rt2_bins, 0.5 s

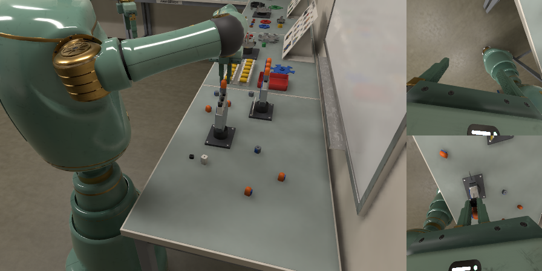R 511 -30 236, 1 -2 -100, 77 -63 2, 14. L 292 438 304, 0 0 -100, 0 -100 0, 110. Base. Camera 45 -850 711, 33 72 -61, 91 -42 0

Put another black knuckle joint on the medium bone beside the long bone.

0 128 128 121 128 128 128 255 128 128 128 128 128 128 0 128 128 128
